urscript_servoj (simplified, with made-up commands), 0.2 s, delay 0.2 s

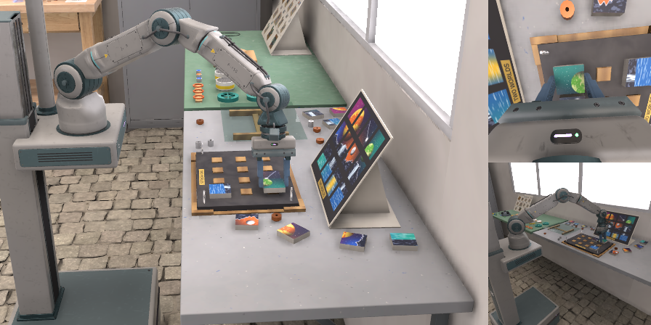R joints 29 55 -8 66 -5 53 60, 608 -401 45, 0 -20 -98, -100 1 0, 55. Torso joints 523. Base. Camera 406 -1975 822, 7 91 -41, 100 -8 0
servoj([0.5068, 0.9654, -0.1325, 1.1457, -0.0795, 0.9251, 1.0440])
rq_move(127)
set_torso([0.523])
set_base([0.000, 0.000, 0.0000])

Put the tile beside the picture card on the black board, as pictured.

servoj([0.5075, 0.9793, -0.1336, 1.1524, -0.0786, 0.9035, 1.0445])
rq_move(150)
set_base([0.000, 0.000, -0.0001])
